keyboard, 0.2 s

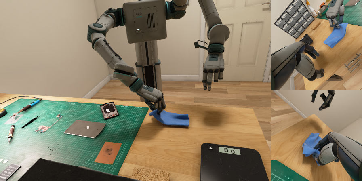R 37 430 650, 7 100 -1, 95 -7 -29, 3, tips 14 40 121, 23 58 122, 4 57 122, -8 29 68, -17 30 59. L 273 359 703, 1 100 1, 47 -1 89, 44, tips 15 -18 122, 24 -77 123, 7 -77 123, -9 -31 78, -18 -33 70. Camera 479, -6 44 89, 99 13 0

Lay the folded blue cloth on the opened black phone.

R> r12 s1 e2 j1 x3 thumb 0 1 0 ring 0 0 -2 little 0 1 -2
